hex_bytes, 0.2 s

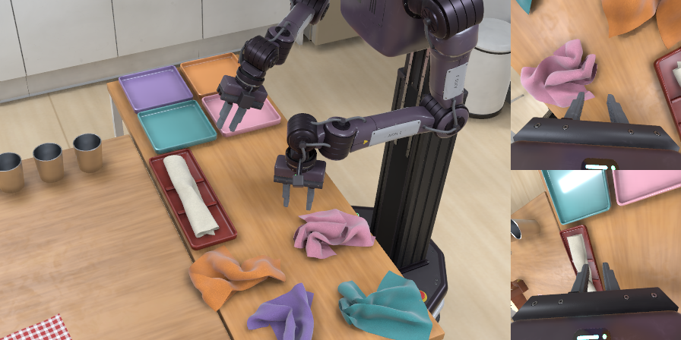R -40 1204 1510, -39 91 -17, 88 42 21, 25. L 131 1261 1294, 1 100 -1, -98 1 20, 42. Base. Camera 1339, 2 67 74, 100 -3 0

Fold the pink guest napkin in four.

800800800800800800C6C7557A58908197F99B39DF800800800
